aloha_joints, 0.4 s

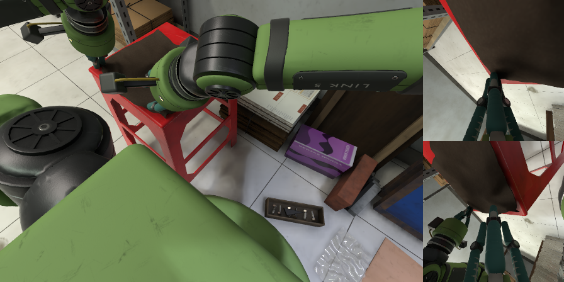R joints 115 -14 -95 103 -97 35 -50, 247 309 468, 0 71 -71, 1 -71 -71, 35. L joints 74 114 -64 137 75 -105 21, 241 522 436, -1 50 -87, 0 -87 -50, 4. Torso joints 118. Camera 101 43 770, 39 33 -86, 65 -76 0
[1.284, 1.988, -1.116, 2.392, 1.305, -1.828, 0.364, 0.04, 2.003, -0.244, -1.656, 1.802, -1.690, 0.615, -0.867, 0.35, 0.118]

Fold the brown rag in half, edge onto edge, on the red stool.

[1.283, 1.987, -1.118, 2.391, 1.304, -1.827, 0.364, 0.00, 1.964, -0.246, -1.712, 1.837, -1.806, 0.586, -0.786, 0.35, 0.118]
